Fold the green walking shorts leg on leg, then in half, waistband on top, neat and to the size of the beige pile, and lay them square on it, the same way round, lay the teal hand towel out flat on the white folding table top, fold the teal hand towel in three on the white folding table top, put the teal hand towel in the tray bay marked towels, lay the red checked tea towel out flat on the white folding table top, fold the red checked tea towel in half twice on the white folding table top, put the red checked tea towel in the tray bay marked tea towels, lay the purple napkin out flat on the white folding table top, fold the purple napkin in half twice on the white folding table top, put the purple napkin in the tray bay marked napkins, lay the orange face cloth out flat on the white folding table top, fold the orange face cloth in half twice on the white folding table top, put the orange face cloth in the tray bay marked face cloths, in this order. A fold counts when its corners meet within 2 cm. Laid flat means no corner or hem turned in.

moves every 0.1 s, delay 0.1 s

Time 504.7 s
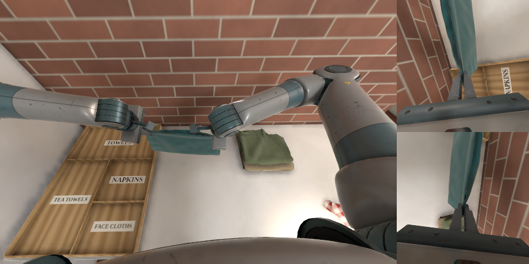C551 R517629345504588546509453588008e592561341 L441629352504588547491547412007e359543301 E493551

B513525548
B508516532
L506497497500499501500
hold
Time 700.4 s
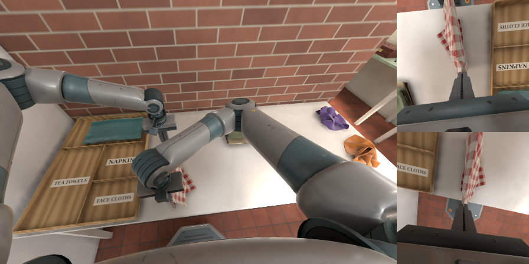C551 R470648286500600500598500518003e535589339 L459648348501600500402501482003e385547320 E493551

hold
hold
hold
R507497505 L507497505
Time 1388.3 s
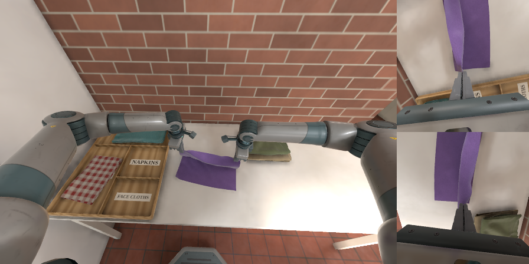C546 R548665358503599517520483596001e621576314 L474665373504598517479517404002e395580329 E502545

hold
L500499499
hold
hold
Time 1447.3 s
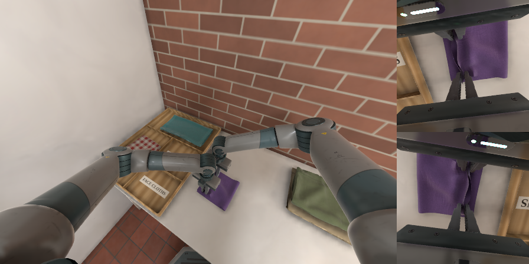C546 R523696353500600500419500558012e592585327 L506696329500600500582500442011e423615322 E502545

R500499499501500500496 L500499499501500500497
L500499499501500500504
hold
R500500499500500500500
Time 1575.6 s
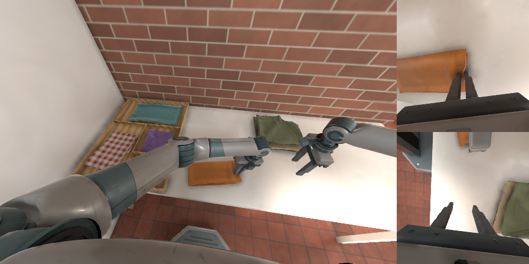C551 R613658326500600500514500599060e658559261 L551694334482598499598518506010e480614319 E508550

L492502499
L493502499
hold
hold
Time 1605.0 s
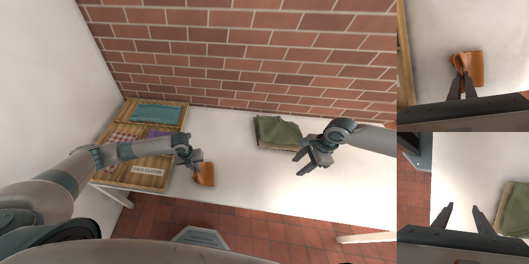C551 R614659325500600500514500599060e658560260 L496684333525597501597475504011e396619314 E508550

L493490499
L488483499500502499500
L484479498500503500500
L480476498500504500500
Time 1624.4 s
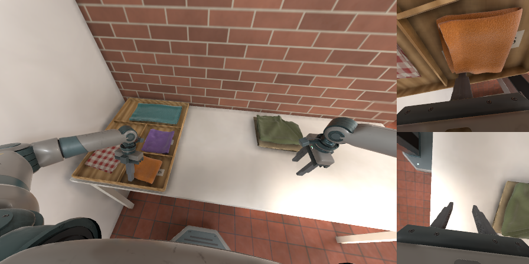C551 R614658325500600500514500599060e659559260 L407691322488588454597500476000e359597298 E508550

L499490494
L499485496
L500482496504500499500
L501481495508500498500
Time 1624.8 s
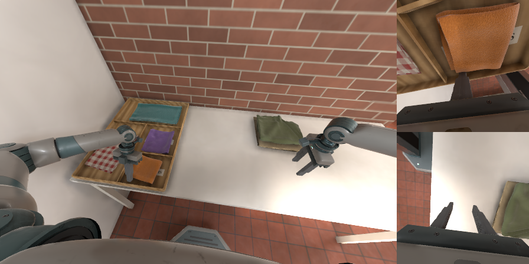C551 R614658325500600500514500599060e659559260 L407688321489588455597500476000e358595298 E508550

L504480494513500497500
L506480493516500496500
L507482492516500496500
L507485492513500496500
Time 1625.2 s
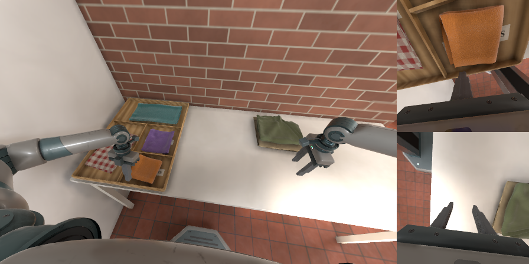C551 R614658325500600500514500599060e659559260 L408681320491595469597501476000e350589291 E508550

L506490494508500497500
hold
L502497499502500499500
L500499499
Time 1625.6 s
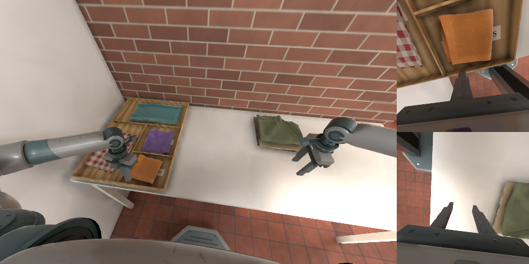C551 R614658326500600500514500599060e659559260 L410679319494597476597500476000e348586288 E508550

hold
hold
L496500501501503497514
L493501504503506494500
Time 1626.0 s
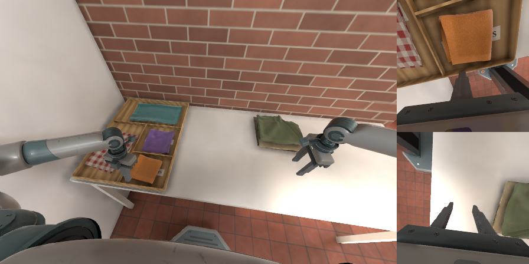C551 R614658325500600500514500599060e659559260 L410679318494597477597500476000e348586288 E508550

L489501509505510491500
L487501512506513488508
L486501515507515487500
L485501517508516486508
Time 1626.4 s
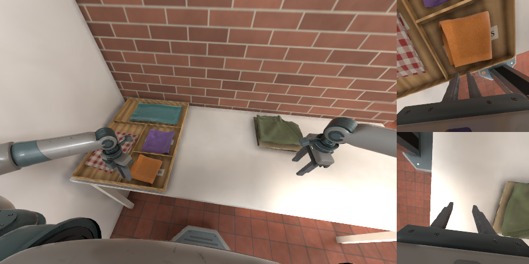C551 R614658326500600500514500599060e659559260 L406680322503598482593491463022e344581283 E508550

L485501517508516486500
L484500516508516486509
L485500516508516485500
L485499516508516485508
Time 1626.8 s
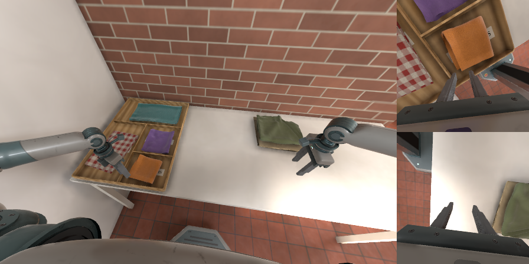C551 R614658326500600500514500599060e659559260 L402680326514598488584482449039e341577279 E508550

L485499516508516485500
L485500516508516486509
L485500516508516486500
L485499516508515486504
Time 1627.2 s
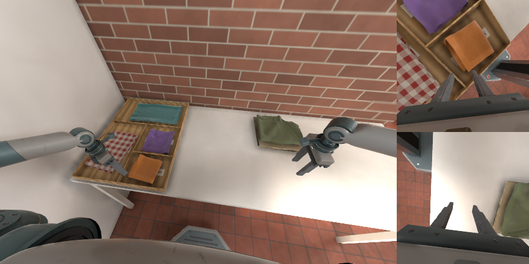C551 R614658326500600500514500599060e659559260 L397680332528596492570474433056e339574275 E508550

L487499514507513488500
L489498511506510490500
L493498507504507494500
L496498503503504497500
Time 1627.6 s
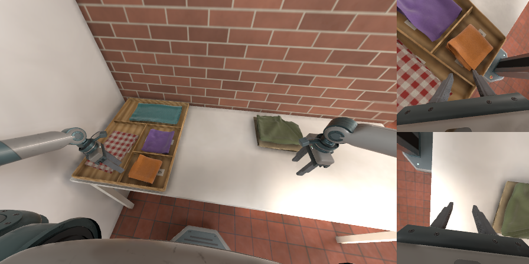C551 R614658326500600500514500599060e659559260 L393680336539592494556471422060e339573274 E508550

hold
hold
hold
hold
L500499499500500500515
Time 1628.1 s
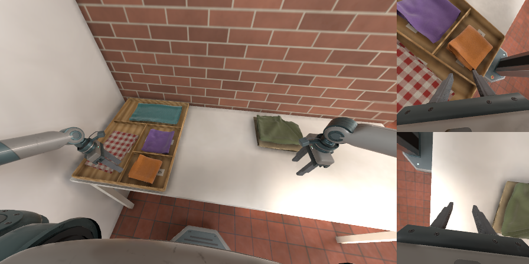C551 R614658326500600500514500599060e659559260 L393680337540591494554471421060e338573273 E508550

L500498499500500500540
hold
L501497498500500500519
L501497498
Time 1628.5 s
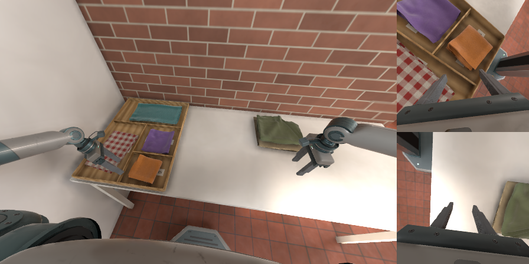C551 R614658326500600500514500599060e659559260 L393680337540591494554471421112e338573273 E508550

L501497498
hold
hold
hold
L507495499500496502494
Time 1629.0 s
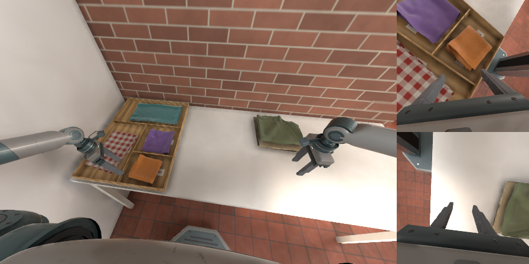C551 R614658326500600500514500599060e659559260 L393679336540591494554471421112e338572273 E508550

L514492499499492505483
L525489499498488508500
L532488499497484511490
L535488500497482512500
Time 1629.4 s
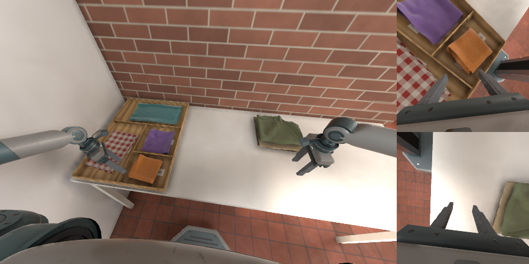C551 R614658326500600500514500599060e659559260 L399677336534594496564474428085e339572274 E508550

L536490500496481513489
L536493500496481513500
L536495498496481513493e516521528
L536497498498482513500e519523530
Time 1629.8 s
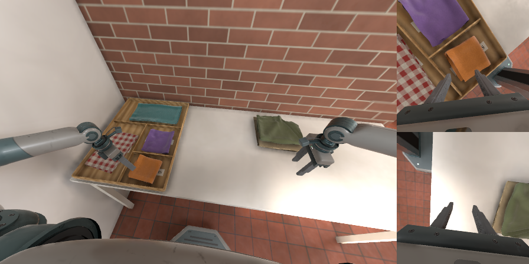C551 R614658326500600500514500599060e659559260 L408674336523597498579480441067e340575278 E508550

L534499498499484513496
L534502498501486513500
L534506498502487513495
L535509498503488513500
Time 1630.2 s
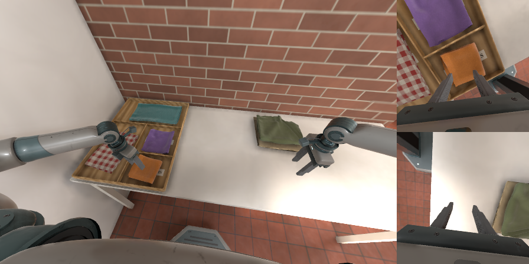C551 R614658326500600500514500599060e659559260 L419675336509600499589492456058e346583287 E508550

L534512499503488513496
L533515499503489513500
L530517498503489512497
L525517498503491511500
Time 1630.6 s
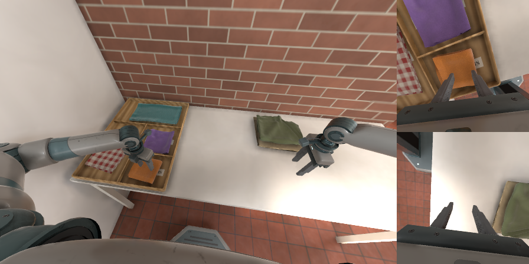C551 R614658325500600500514500599060e659559260 L430679336495600502594506468051e356594297 E508550

L519515498502492509500
L512510498
hold
hold
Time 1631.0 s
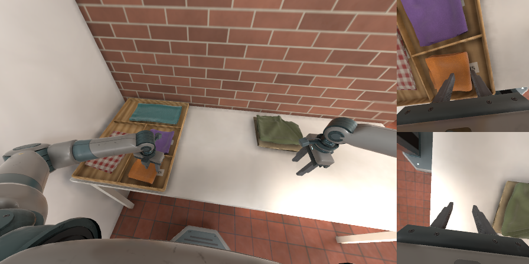C551 R614658325500600500514500599060e659559260 L435683335485599504596515476051e366603303 E508550

hold
L500500499
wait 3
L500505499
L501510500
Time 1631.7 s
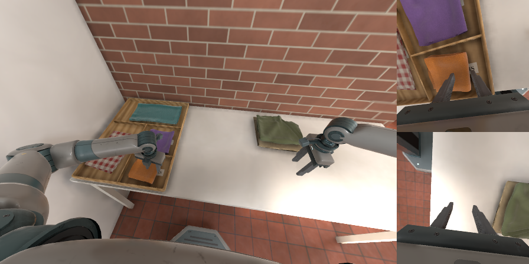C551 R614658325500600500514500599060e659559260 L436684335485599504596515476051e367604303 E508550

L501517500
L501520501
L500521501
L500520500e505506501
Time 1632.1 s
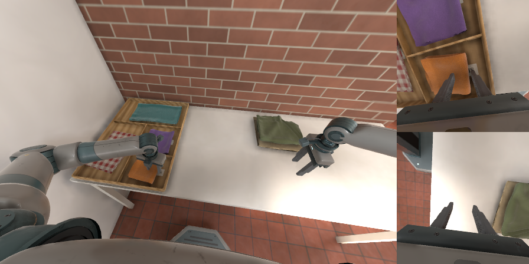C551 R614658325500600500514500599060e659559260 L436688336485599503596515476051e368606303 E508550

L500515499
L500510499
L500507499
hold
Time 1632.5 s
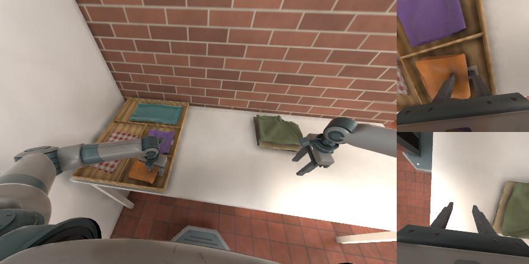C551 R614658326500600500514500599060e659560261 L436693336484599504596516476051e370607304 E508550

hold
L498506500500500499496
L497506500500500500492
L497506500
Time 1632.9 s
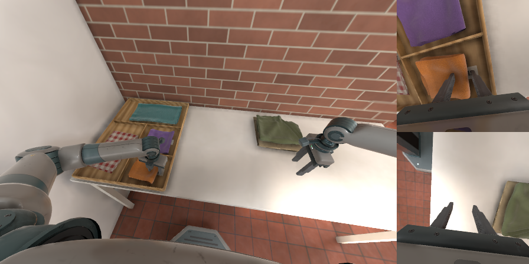C551 R614658326500600500514500599060e658560261 L436693337483599504596517476044e370607304 E508550

L497506499500500500496
L496506499500500500500
L497506499500500501495
L496506499
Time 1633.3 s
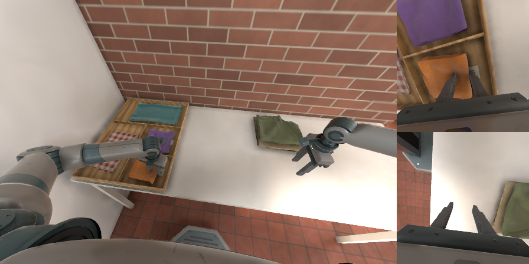C551 R614658326500600500514500599060e658560261 L435692337481598504595519477037e370608305 E508550

L498506499500501501495
L497505500501501501500
L497505500501500501495
L496505500501500502500
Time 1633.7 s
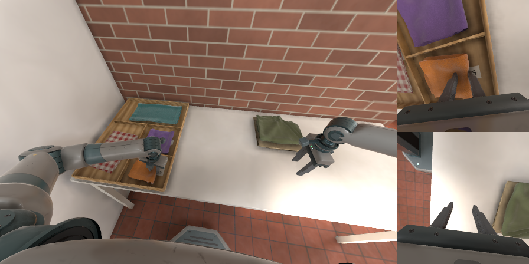C551 R614658326500600500514500599060e658560261 L435692337479598505595522476033e371608305 E508550

L496506499500500502500
hold
hold
hold
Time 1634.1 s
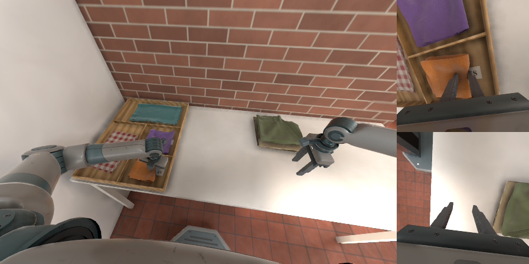C551 R614658326500600500514500599060e658559261 L434692337476597506594525477030e372609306 E508550

hold
L496506499500500500492
L496506499500500501490
L495506499500500501490
L496507498500500500490
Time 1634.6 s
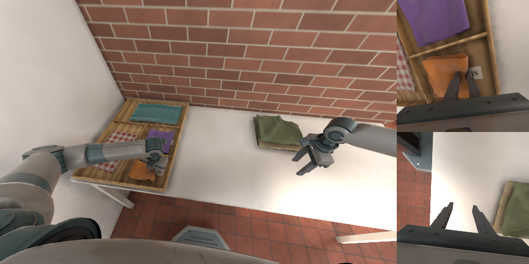C551 R614658326500600500514500599060e658559261 L434692337475597506594526477022e372609306 E508550

L495507499
L495507499500500499492
L495507499
L495506498499500499494
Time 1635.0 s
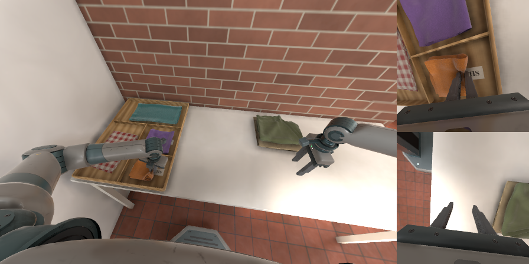C551 R614658326500600500514500599060e658560261 L433692338474596507593527477012e372608306 E508550

L494504499499500499494
L494504499499500499495
L494504499499500499495
L494504499500500500495
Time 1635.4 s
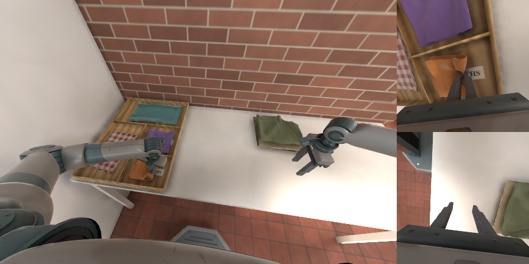C551 R613658326500600500514500599060e658559261 L432692338475596507594526477010e371608305 E508550

L495504499500500500500
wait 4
L497502499
L497499499
L497494499
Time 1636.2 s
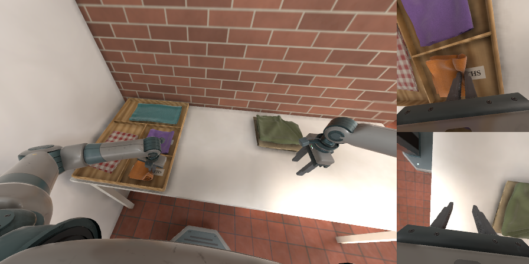C551 R614658326500600500514500599060e658559261 L432692338475597507594526477010e371607305 E508550

L498489498
L497483498499499499500
L496478498
L496478499
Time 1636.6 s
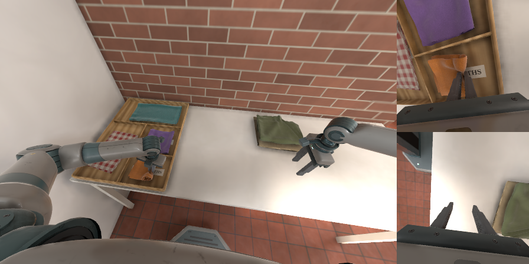C551 R614658325500600500514500599060e659559260 L431688337475597506594525477010e369605304 E508550

L496481500500499499500
L498487501
hold
hold
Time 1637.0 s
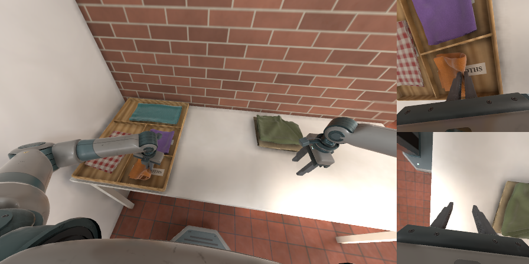C551 R614658325500600500514500599060e659559260 L431683337476597506594524478010e368603305 E508550

hold
L499499499
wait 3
L499500499
hold
hold
L497496500500500499500
